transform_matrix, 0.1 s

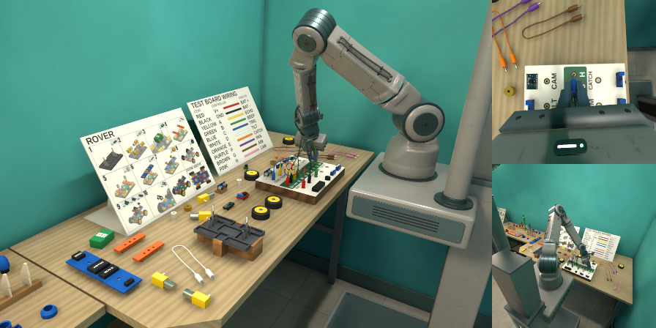R 423 -172 67, 2 -48 -88, -100 -5 1, 11. Base. Camera -73 1168 609, 47 -80 -38, -85 -52 2
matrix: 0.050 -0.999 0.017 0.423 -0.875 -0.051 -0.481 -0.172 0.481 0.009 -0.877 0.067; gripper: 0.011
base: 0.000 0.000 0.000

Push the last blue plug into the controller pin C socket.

matrix: 0.089 -0.996 0.023 0.423 -0.921 -0.091 -0.378 -0.167 0.379 0.013 -0.925 0.099; gripper: 0.000
